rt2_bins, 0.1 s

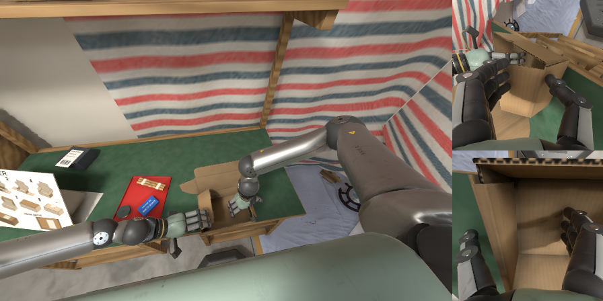R 365 -142 763, 1 -3 -100, -14 99 -3, 126, tips 0 -90 137, 23 62 148, 0 62 148, -23 65 146. L 304 56 842, 11 -78 -61, -8 61 -79, 57, tips 0 38 145, 23 -37 146, 0 -37 147, -23 -36 147. Base. Head -10 50. Camera 128 -12 1490, 63 -11 -77, -17 -99 0

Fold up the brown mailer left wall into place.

0 128 128 128 128 128 128 14 128 128 128 128 128 128 128 128 128 128 128 128 128 126 127 141 130 129 147 128 128 128 128 128 128 128 128 128 128 128 128 128 128 128 128 128
